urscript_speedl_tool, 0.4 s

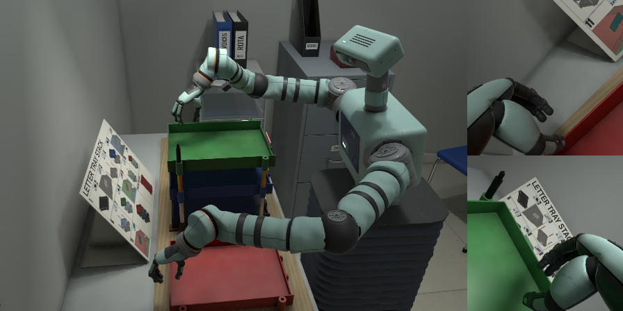R -128 569 1118, -4 100 0, -89 -3 -46, 34, tips 12 16 105, 18 62 106, 3 63 106. L -143 795 695, 0 100 0, 99 0 13, 29, tips 12 -18 104, 18 -60 105, 4 -60 105. Base. Camera 888, 1 53 85, 100 -3 0

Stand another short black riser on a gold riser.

speedl(in_tool([-0.164, -0.143, 0.000, 0.02, 0.01, 0.00]), a=5) # right
rq_move(149) # right
set_thumb([0.000, 0.000, 0.000]) # right
set_index([0.000, 0.000, 0.000]) # right
set_middle([0.000, 0.000, 0.000]) # right
speedl(in_tool([0.000, 0.000, 0.000, 0.00, 0.00, 0.00]), a=5) # left
rq_move(165) # left
set_thumb([0.000, 0.000, 0.000]) # left
set_index([0.000, 0.000, 0.000]) # left
set_middle([0.000, 0.000, 0.000]) # left
set_base([0.000, 0.000, 0.000])
